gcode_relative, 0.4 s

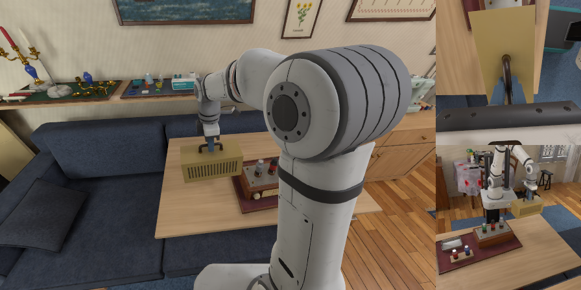R 490 177 312, 0 0 -100, -98 -19 0, 11. Base. Head 0 41. Camera 7 150 745, 75 0 -66, 0 -100 0

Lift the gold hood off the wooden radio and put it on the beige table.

G91 G1 X-4.9 Y26.3 Z-87.4 A0.0 B0.0 C0.0 S0.1
